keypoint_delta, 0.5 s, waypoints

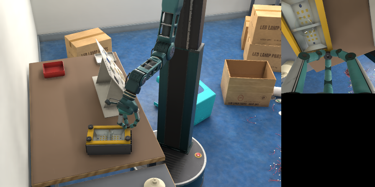R -60 1019 1163, -1 100 1, 66 0 75, 18, tips 0 -17 152, 14 8 152, -16 9 152. Base. Camera 1117, 0 58 81, 100 0 0

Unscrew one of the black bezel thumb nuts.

R500495501510499508491499487t500518491i478487485m524486485 B500500500
